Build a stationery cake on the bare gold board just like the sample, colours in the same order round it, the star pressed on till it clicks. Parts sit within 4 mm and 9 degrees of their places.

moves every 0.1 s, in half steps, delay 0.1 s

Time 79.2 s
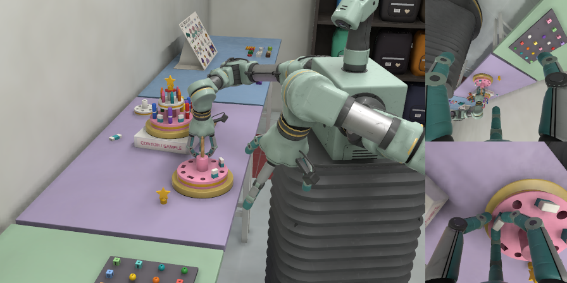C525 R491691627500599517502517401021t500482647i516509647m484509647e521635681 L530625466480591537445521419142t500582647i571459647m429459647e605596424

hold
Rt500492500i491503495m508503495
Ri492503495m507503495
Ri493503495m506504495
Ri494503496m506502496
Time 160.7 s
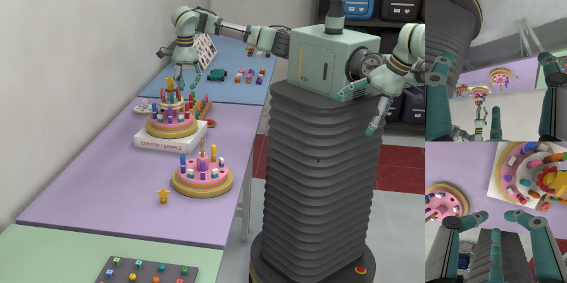C525 R475644682500600500551500586032t500476646i521512646m479512647e486600751 L604625557463590521496521402142t500582647i571459647m429459647e690596561

R500520688
R499542686500500500500
R499568686
R499590684
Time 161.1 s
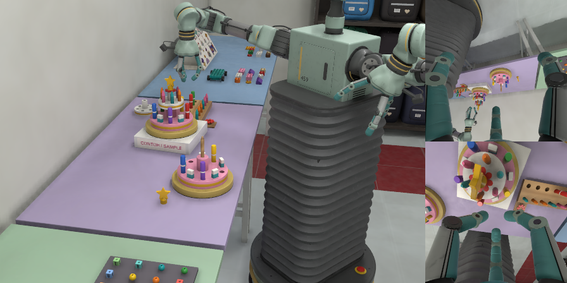C525 R475649710500600499551501586032t500476646i521512646m479512647e501609777 L604625557463590521496521402142t500582647i571459647m429459647e689596561

R501606684
R501614684
R501612682
R502604677e615550567
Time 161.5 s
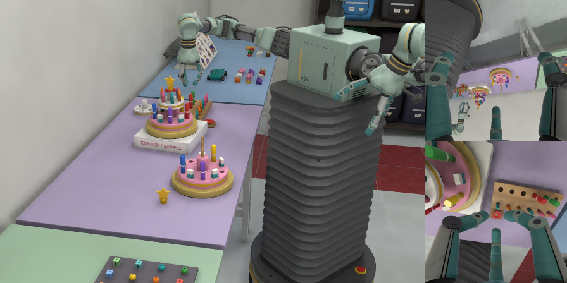C525 R474667741500600499551501586032t500476646i521512646m479512647e522621796 L604625557463590521496521402142t500582647i571459647m429459647e689596561

R502586654
R502562616
R500538573
hold
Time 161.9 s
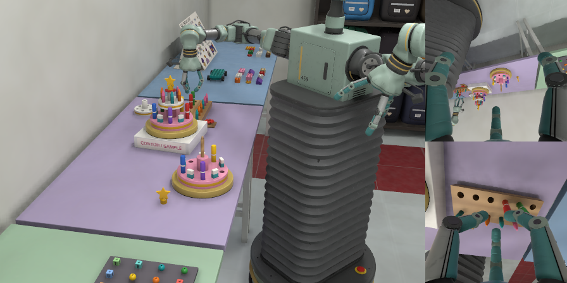C525 R474681765500600499551501586032t500476646i521512646m479512647e535626803 L604625557463591521496521402142t500582647i571459647m429459647e689596561

R502504512
hold
hold
hold
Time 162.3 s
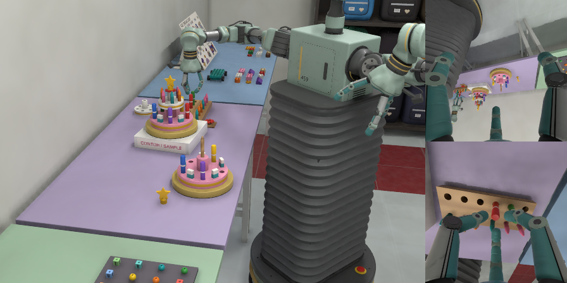C525 R475683768500600500551500586032t500476646i521512646m479512647e536626803 L604625557463591521497521402142t500582647i571459647m429459647e689596561

R502512498
R503528496
R503534496
R502530498
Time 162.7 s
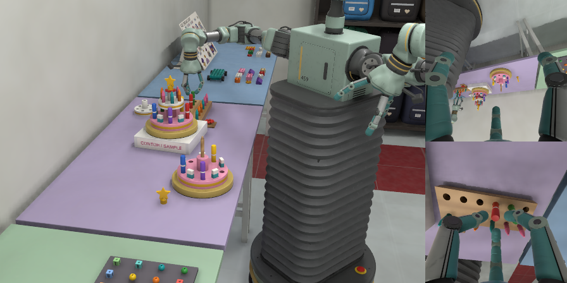C525 R475686768500600500551500586032t500476646i521512646m479512647e536626803 L604625557463591521496521402142t500582647i571459647m429459647e689596561

hold
hold
R502500500
Rt500504500i497498500m504498500
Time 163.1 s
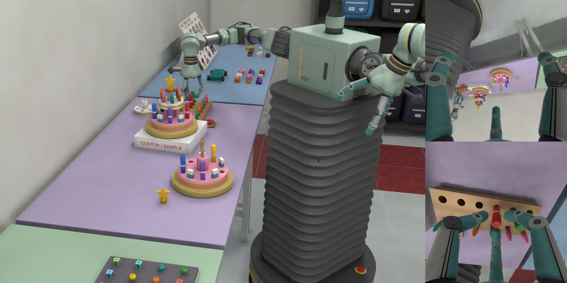C525 R475689768500600500551500586032t500476646i521512646m479512647e536627803 L604625557463591521497521402142t500582647i571459647m429459647e689596561

Ri496498500
Rt500504500i496498500m504497500
Rt500504500i496497500m504497500
Rt500504500i496497500m504497500
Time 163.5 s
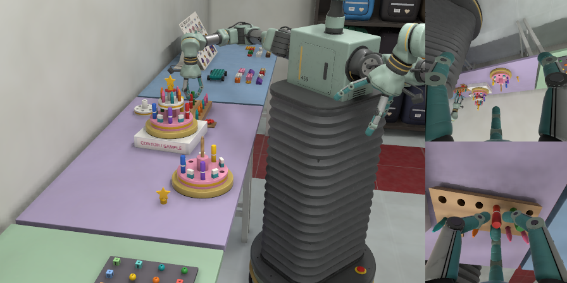C525 R475689767500600500551500586020t500482646i516509647m485509647e536627803 L604625557463591521496521402142t500582647i571459647m429459647e689596561

Rt500504500i496497500m505498500
Rt500504500i496498500m505498500
Rt500504500i496498500m505497500
Rt500502499i496498498m504497498
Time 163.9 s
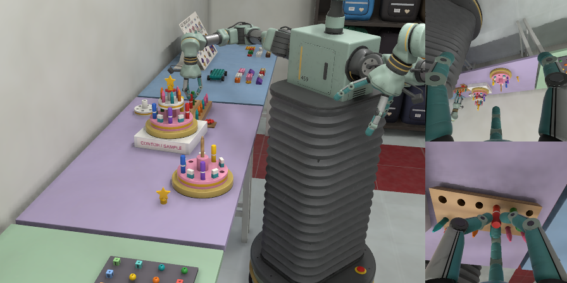C525 R475689767500600500551500586014t500485647i514508647m488507648e536627803 L604625557463591521496521402142t500582647i571459647m429459647e689596561

Rt500507496i489494494m511494493
Rt500512493i483491489m517491488
Rt500513493i483490489m518491488
Rm517491489
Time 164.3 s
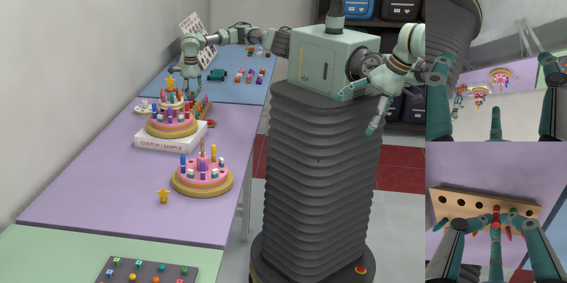C525 R475689767500600500551500586011t500486646i512507646m489506646e536627803 L604625557463591521497521402142t500582647i571459647m429459647e689596561

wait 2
R502478502
R502454500e498496500
R502412488e486482496
R503378470e475472492
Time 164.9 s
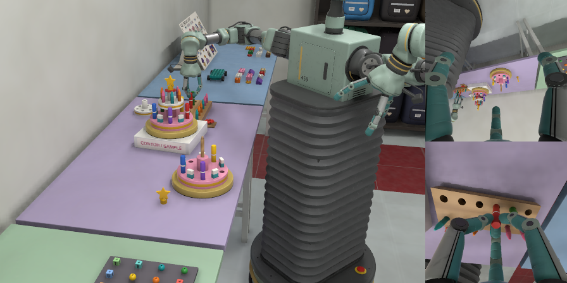C525 R475685768500600500551500586011t500486646i512507646m489506646e536626803 L604625557463591521496521402142t500582647i571459647m429459647e689596561

R503352428e445462477
R508346388e417458460
R512362348e390458440
R515388328
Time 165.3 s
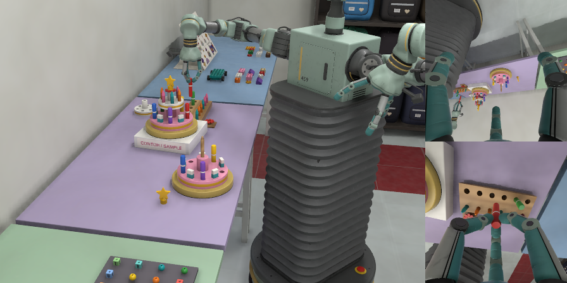C525 R475658752499600500551501586011t500486646i512507646m489506646e524619798 L604625557463591521497521402142t500582647i571459647m429459647e689596561

R519428321
R521460319
R525484320
R529494320
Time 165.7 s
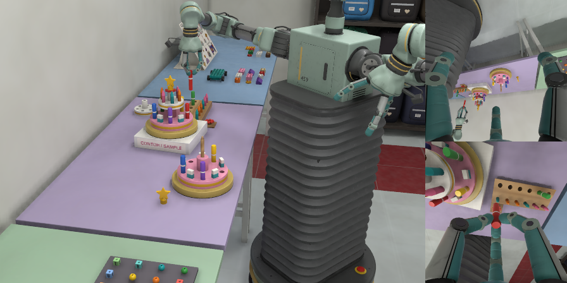C525 R478649721499600500551500586011t500486646i512507646m489506646e505612782 L604625557463591521497521402142t500582647i571459647m429459647e689596561

R533498319
R533500321
R537500322
R539498322
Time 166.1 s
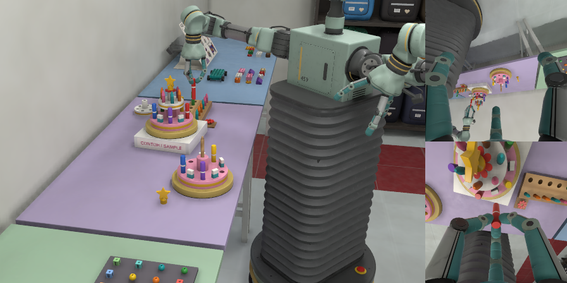C525 R482649694500600501551500586011t500486646i512507646m489506646e488609758 L604625557463591521497521402142t500582647i571459647m429459647e689596561

R543498322
R545498323
R548498325
R550498326
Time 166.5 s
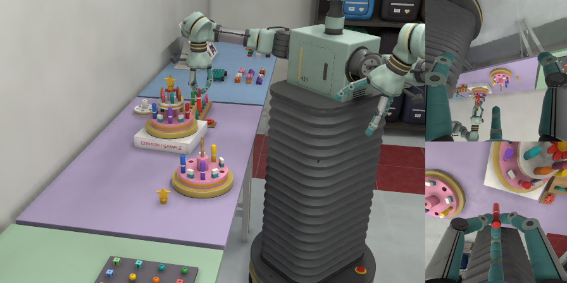C525 R490649660500600500551500586011t500486646i512507646m489506646e480607727 L604625557463591521497521402142t500582647i571459647m429459647e689596561

R554498328
R556502329
R560524329
R561554332
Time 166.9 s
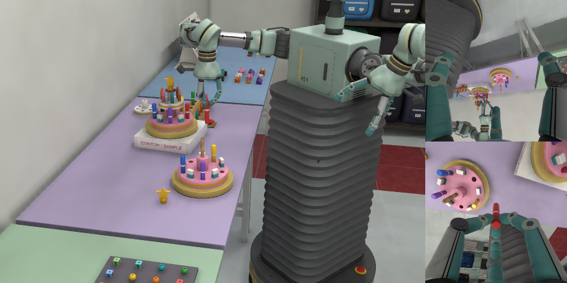C525 R499650631500600501551500586011t500486646i512507646m489506646e482606697 L604625557463591521497521402142t500582647i571459647m429459647e690596561

R557594347i484489489m516492490e551570348
R549620370
R537612411
R522586449
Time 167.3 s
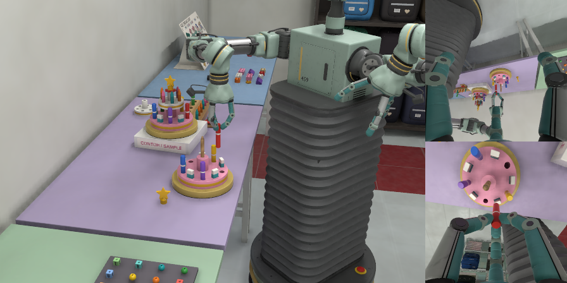C525 R507665608500600501551499586011t500486646i512507646m489506646e491618674 L604625557463591521497521402142t500582647i571459647m429459647e690596561

R509548481
hold
hold
hold
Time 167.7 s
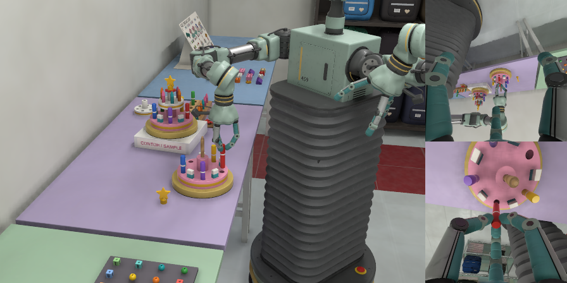C525 R509674604500600500551500586011t500486646i512507646m489506646e492622672 L604625557463591521496521402142t500582647i571459647m429459647e690596561

R500498502
hold
R499502504
R499508506499500504500
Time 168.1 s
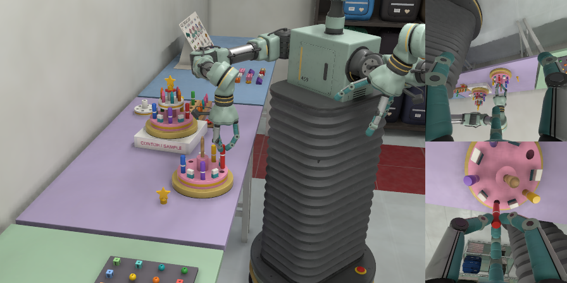C525 R509674604500600500551500586011t500486646i512507646m489506646e492623672 L604625557463590521496521402142t500582647i571459647m429459647e690596561

R499514506
R499518504
R499520504
R500526502
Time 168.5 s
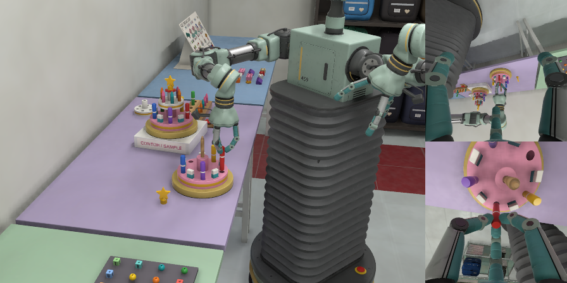C525 R509677604498600500551501586011t500486646i512507646m489506646e492624672 L604625557463590521496521402142t500582647i571459647m429459647e690596561

R499530504
R501532504
R501524504
R502514502
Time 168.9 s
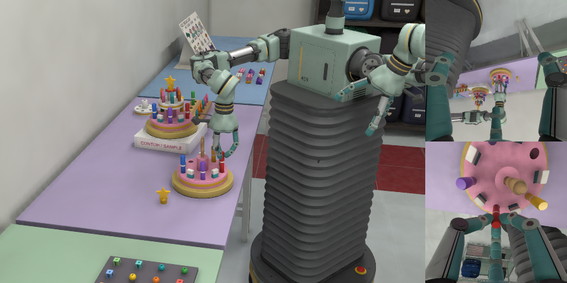C525 R509683604498600500551501586011t500486646i512507646m489506646e492628673 L604625557463590521496521402142t500582647i571459647m429459647e690596561

hold
Ri484488489m515492491
hold
hold
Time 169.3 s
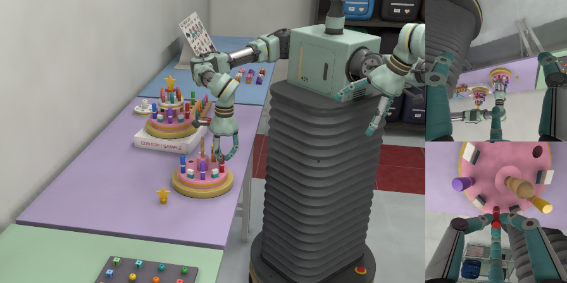C525 R509683604498600500551501586011t500486646i512507646m489506646e492628673 L604625557463590521496521402142t500582647i571459647m429459647e690596561

hold
R499498504
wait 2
R499496504t500507497i492494495m508496496
Rt500501500i499500500m501500500
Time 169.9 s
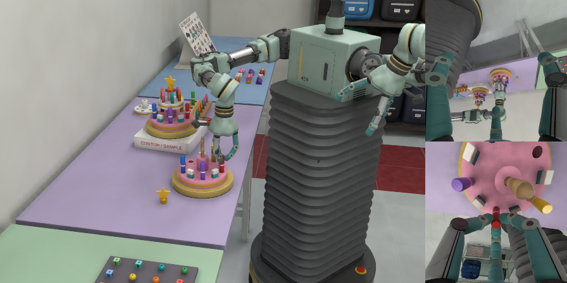C525 R509683604498600500551501586011t500486646i512507646m489506646e492629673 L604625557463590521496521402142t500582647i571459647m429459647e690596561

Rt500498500i501501500m499501500
Rt500497500i502501500m498501500
Rt500496499i503501499m497502499
Rt500494500i505503500m493504500
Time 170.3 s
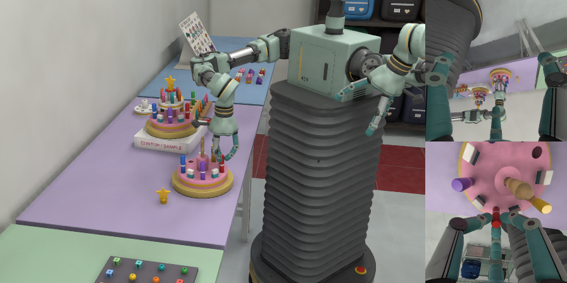C525 R508683604498600500551501586017t500482646i515508646m487508646e492628673 L604625557463590521496521402142t500582647i571459647m429459647e690596561

hold
hold
Ri502501500
hold
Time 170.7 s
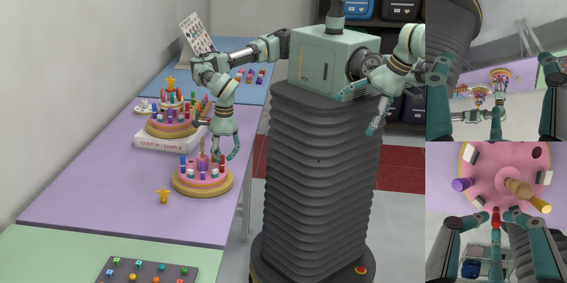C525 R508683604498600500551501586029t500478646i519511646m481511646e492628673 L604625557463590521496521402142t500582647i571459647m429459647e690596561

R501488504t500498500i501501500m498501500
R501472508i501501500
R496444526
R489414553
R483410593
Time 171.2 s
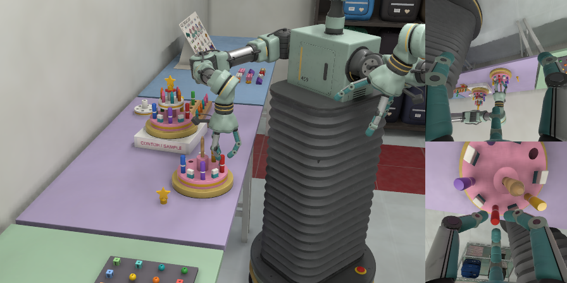C525 R508678606498600500551501586032t500476646i520512646m479512646e490624676 L604625557463590521496521402142t500582647i571459647m429459647e690596561

R477428632e450466609
R472458662
R468482675
R467492679
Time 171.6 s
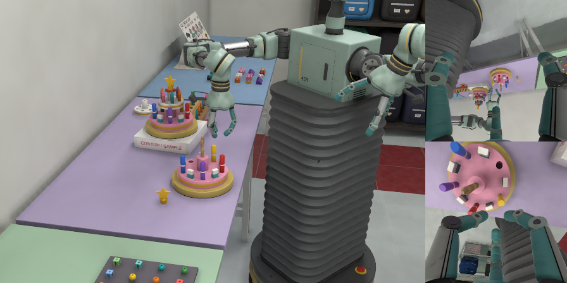C525 R503667631498600499551502586032t500476646i521512646m479512646e482619697 L604625557463590521496521402142t500582647i571459647m429459647e690596561

R467498679
R469498679
R470500677502500498500
R469500679
